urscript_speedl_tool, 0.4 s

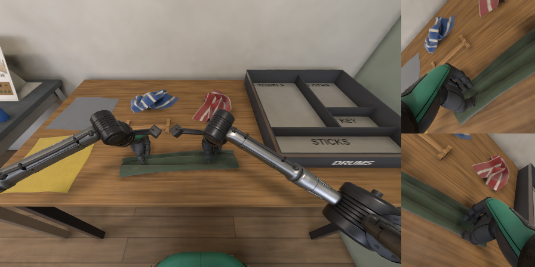R 26 473 324, 0 98 -19, 0 19 98, 19, tips 15 31 125, 21 65 126, 4 65 126, -12 65 122, -27 70 110. L -199 476 324, 0 98 -19, 0 -19 -98, 22, tips 15 -28 124, 21 -65 126, 4 -66 125, -12 -66 122, -27 -68 109. Base. Head 0 43. Camera 536, 0 74 67, 100 0 0

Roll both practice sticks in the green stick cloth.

speedl(in_tool([-0.005, -0.009, 0.007, 0.55, 0.00, -0.01]), a=5) # right
rq_move(238) # right
set_thumb([0.002, 0.016, -0.004]) # right
set_index([0.000, -0.012, -0.002]) # right
set_middle([0.000, -0.009, -0.002]) # right
set_ring([0.000, -0.013, 0.000]) # right
set_little([0.000, -0.020, -0.002]) # right
speedl(in_tool([0.010, 0.009, 0.007, -0.55, 0.00, 0.00]), a=5) # left
rq_move(237) # left
set_thumb([0.000, -0.015, 0.000]) # left
set_index([0.000, 0.013, 0.000]) # left
set_middle([0.000, 0.016, 0.000]) # left
set_ring([0.000, 0.017, 0.000]) # left
set_little([0.000, 0.018, 0.000]) # left
set_base([0.000, 0.000, 0.000])
set_head([0.00, 0.00])
